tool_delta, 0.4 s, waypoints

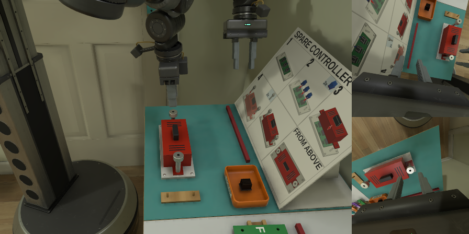R -1 437 672, 9 100 1, 3 -2 100, 40. L 197 371 743, 3 90 -44, -100 0 -8, 33. Base. Camera 1354, 1 60 80, 100 -2 0

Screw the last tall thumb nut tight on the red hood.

R533492449495473484529 L500501500500500500500 B500500500
